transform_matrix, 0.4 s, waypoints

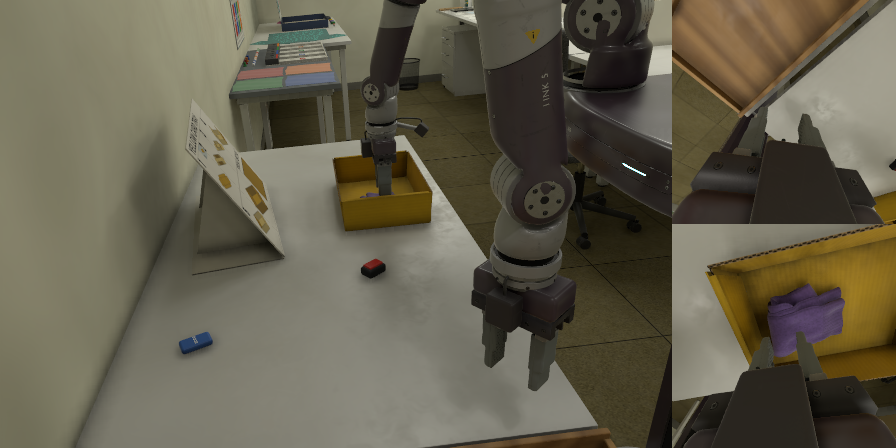R 370 -486 78, 0 -3 -100, -2 -100 3, 35. L 320 169 119, 0 0 -100, 61 -79 -1, 46. Base. Camera 531 629 556, -4 -89 -45, -99 8 -8
right matrix: 1.000 -0.021 0.001 0.370 -0.021 -0.999 -0.031 -0.486 0.002 0.031 -1.000 0.078; gripper: 0.035
left matrix: 0.795 0.607 -0.003 0.320 0.607 -0.795 0.004 0.169 -0.001 -0.005 -1.000 0.119; gripper: 0.046
base: 0.000 0.000 0.000

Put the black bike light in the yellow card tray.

right matrix: 1.000 -0.009 -0.005 0.371 -0.009 -1.000 -0.007 -0.484 -0.005 0.007 -1.000 0.106
left matrix: 0.795 0.607 -0.003 0.320 0.607 -0.795 0.003 0.169 -0.001 -0.004 -1.000 0.119
